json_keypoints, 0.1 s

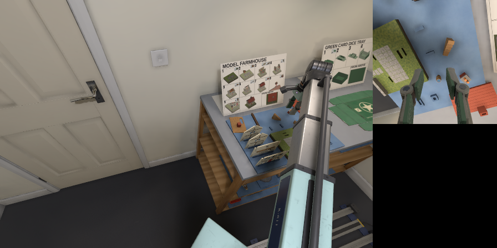R 823 131 983, 0 0 -100, 83 55 0, 38. Base. Camera 17 215 1590, 51 38 -77, 59 -81 0
{"arm": {"points": [823.3, 131.7, 1103.1, 799.2, 115.2, 983.1, 847.4, 147.1, 983.0]}, "base": [0.0, 0.0, 0.000]}

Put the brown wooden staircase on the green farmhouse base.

{"arm": {"points": [834.7, 163.6, 1077.1, 808.9, 152.6, 956.9, 862.2, 174.6, 957.2]}, "base": [-0.1, 0.1, 0.000]}
